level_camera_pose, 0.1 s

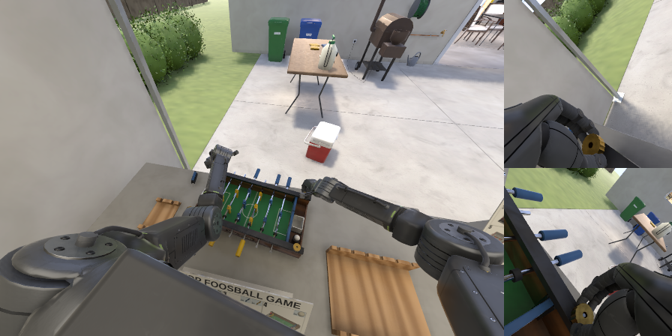R 242 648 415, 0 100 0, -1 0 100, 18, tips 13 23 104, 20 52 105, 6 54 105, -8 34 50, -17 33 45. L -181 646 565, 0 100 0, 71 0 -71, 18, tips 14 -23 104, 20 -54 106, 5 -54 105, -8 -34 49, -17 -34 45. Base. Camera 748, 0 75 66, 100 0 0
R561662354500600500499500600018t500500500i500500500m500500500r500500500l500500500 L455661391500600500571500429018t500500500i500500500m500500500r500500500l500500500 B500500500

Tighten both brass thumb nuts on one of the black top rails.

R561662354500600499499501600003t502513496i499492497m500492497r500500499l500501499 L455661391500600500575500434018t500501500i500499500m500499500r500500501l500500501
